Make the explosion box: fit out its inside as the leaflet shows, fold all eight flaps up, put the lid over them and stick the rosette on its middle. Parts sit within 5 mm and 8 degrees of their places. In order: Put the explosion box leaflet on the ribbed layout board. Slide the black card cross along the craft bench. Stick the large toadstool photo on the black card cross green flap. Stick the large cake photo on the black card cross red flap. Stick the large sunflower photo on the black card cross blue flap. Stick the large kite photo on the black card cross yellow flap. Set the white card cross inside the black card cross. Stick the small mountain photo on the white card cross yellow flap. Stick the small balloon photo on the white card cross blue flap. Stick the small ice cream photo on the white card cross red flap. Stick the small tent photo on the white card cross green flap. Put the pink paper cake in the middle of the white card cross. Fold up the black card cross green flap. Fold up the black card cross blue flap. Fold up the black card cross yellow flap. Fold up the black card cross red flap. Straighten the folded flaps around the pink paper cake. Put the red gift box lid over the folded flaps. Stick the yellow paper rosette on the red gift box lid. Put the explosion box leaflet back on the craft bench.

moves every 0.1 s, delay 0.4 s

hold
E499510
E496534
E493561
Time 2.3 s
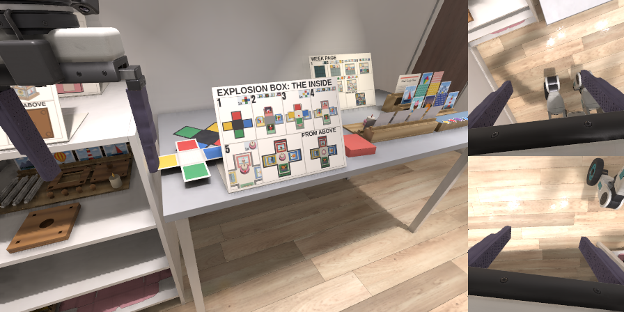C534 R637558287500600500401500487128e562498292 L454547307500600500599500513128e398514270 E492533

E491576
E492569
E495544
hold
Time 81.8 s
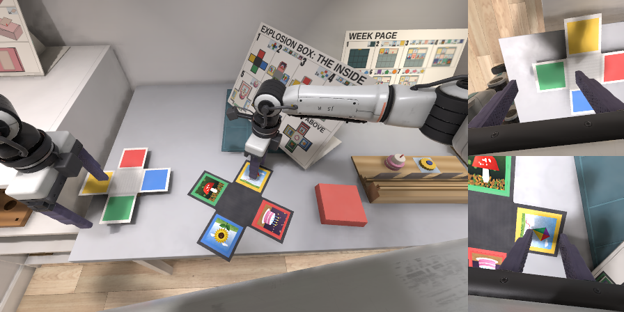C554 R519638333499600498545502589050e587553306 L418616298500600500494500600108e371528243 E490554

R500504500
R500503500
hold
hold
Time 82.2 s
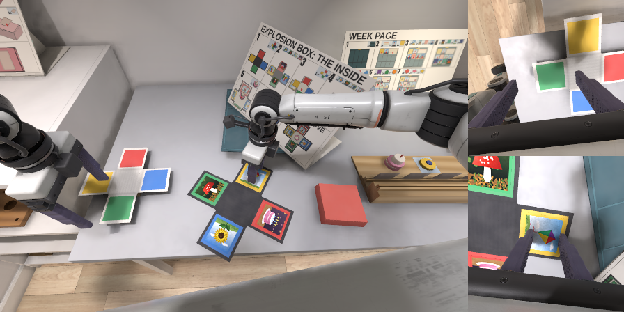C554 R518641332500600500545500589047e586555306 L418616298500600500494500600108e371528243 E490554

R500497500 L510497511
R502490500500502500481 L521496524
R509481500500510500500 L531500537
R518475497499520501500 L536506543e532499550
R528476495499527501500 L536512541e535501546
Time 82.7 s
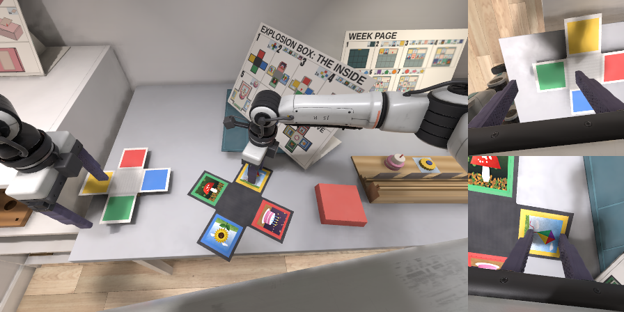C554 R518641332500600500545500589047e586555306 L418616298500600500494500600108e371528243 E490554

R536480495498531501500e535488485 L531517534e533508537
R538483494498532501500 L520520522
R538484494499533501500 L511520511
R539487493499533501500 L503514504
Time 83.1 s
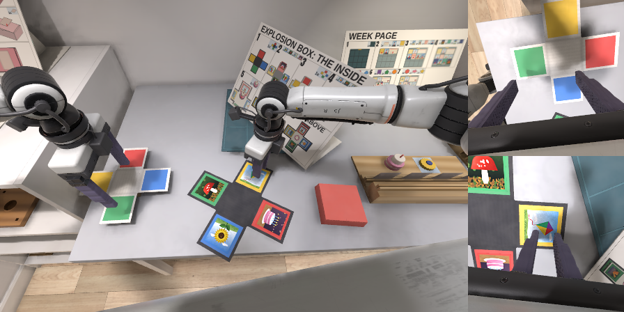C554 R522634331500600499558501581028e591552305 L430616313500600499494501600108e381528260 E490554

R539488494499532502500
R540490495499532502500 L500500500
R540491496499532501500
R540491497499532501500
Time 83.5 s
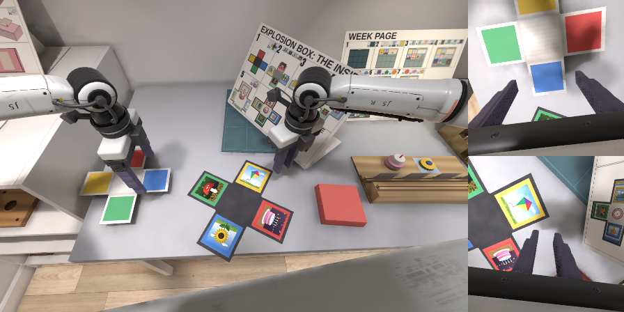C554 R538626329497600499589503545028e607547297 L440624323500600499494501600108e391532272 E490554

R540491496500533502500
R541490495500533502500
R540490495500532501500
R539492495501532501500
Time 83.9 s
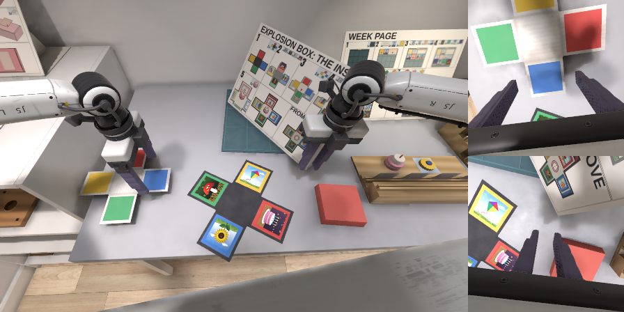C554 R555622327494600500600506497028e621544284 L440625323500600500494500600108e391532272 E490554

R539493495501532501500
R541493496501532501500
R542494496501532501500
R542495496501532500500
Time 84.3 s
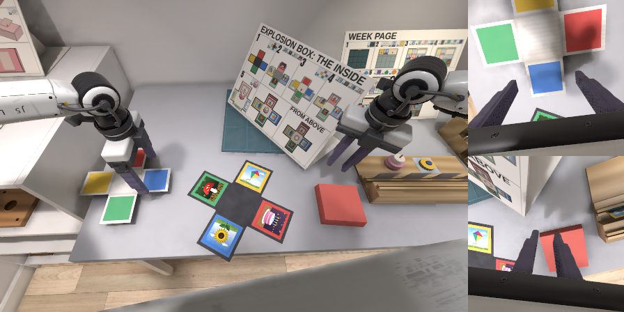C554 R573617325492600504586509450028e631540269 L440625323500600500494500600108e391532272 E490554

R541497497501532500500
R537500498501529500500
R532503498501525500500
R522507499501518500500e502500491
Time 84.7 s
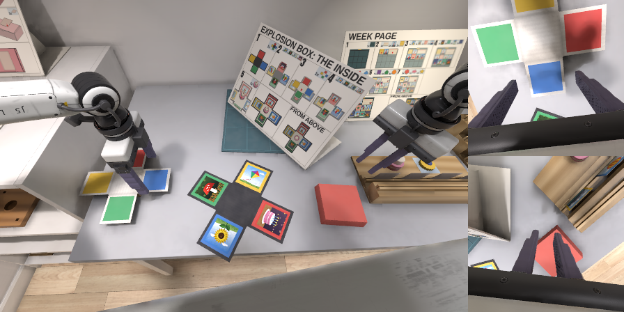C554 R590614323493599510552512415028e636536254 L440625323501600500494500600108e391532272 E490554

R512510500500511500500e501502497
R505507501500506500500e501502500
hold
R500500500
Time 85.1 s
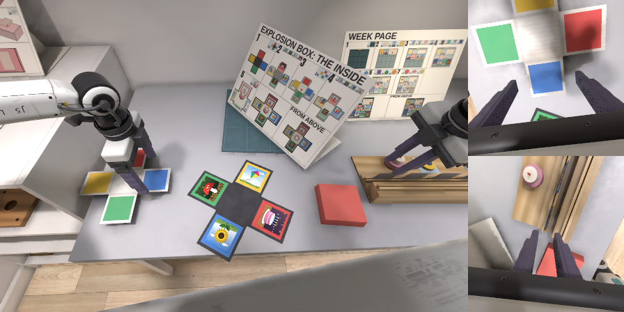C554 R607614322498599514511514402028e638533245 L440625323500600500494500600108e391532272 E490554

R499500499500499499500
hold
R500500500
L500502500
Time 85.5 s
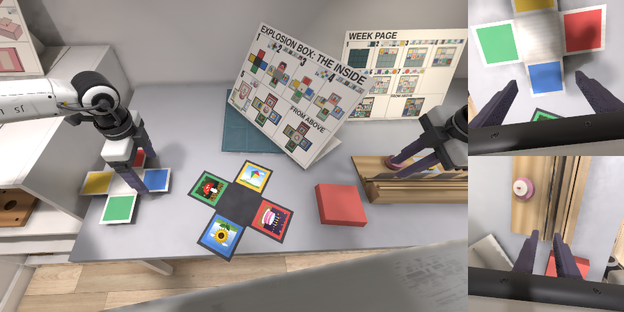C554 R610616322499599514499514401028e638533244 L440625323500600500494500600108e391532272 E490554

L500508500
L499515499
L499519500500501500500
L500520500
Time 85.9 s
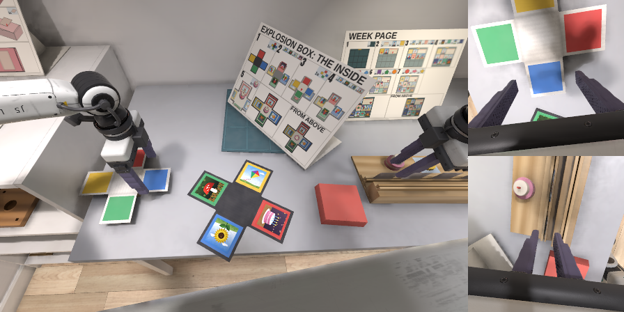C554 R610616322500599514500514401028e638533244 L440625323500600500494500600108e391532272 E490554

L501515500
L500509500
hold
hold
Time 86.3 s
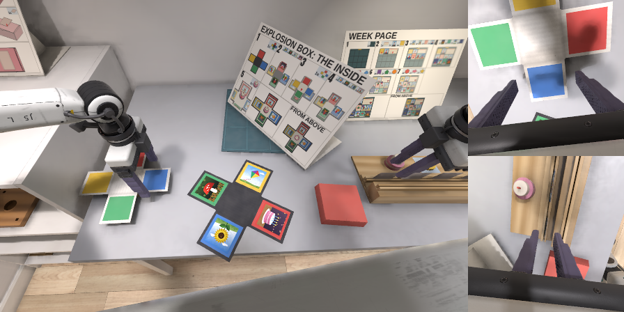C554 R610616322500599514500514401028e638533244 L440631323500600500494500600108e392535273 E490554

L500500500500500500469
hold
hold
hold
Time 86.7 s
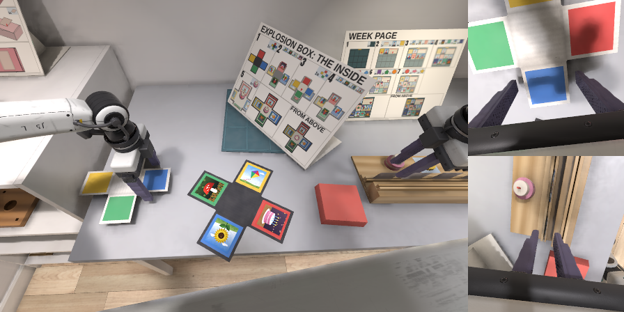C554 R610616322500599514500514401028e638533244 L440635323500600500495500600108e392537273 E490554

hold
hold
hold
hold
